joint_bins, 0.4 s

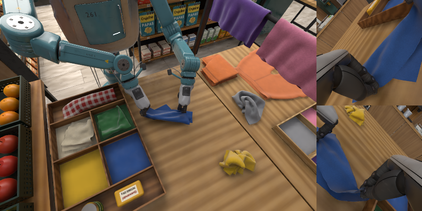R joints 90 6 -108 76 47 -59 82, 581 24 828, 0 0 -100, 99 14 0, 0, tips 14 41 126, 22 49 125, 4 47 126. L joints 39 19 -21 76 37 -60 -15, 612 206 770, 6 -3 -100, -88 46 -7, 0, tips 12 -40 124, 21 -42 123, 3 -49 125. Torso joints 275. Base. Camera 888 -68 1379, -47 25 -85, 42 91 4

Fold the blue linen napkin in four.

128 128 128 128 128 128 128 0 128 128 128 128 128 128 128 128 128 126 132 130 144 125 117 138 1 128 128 128 128 128 128 128 128 128 128 128 128 128
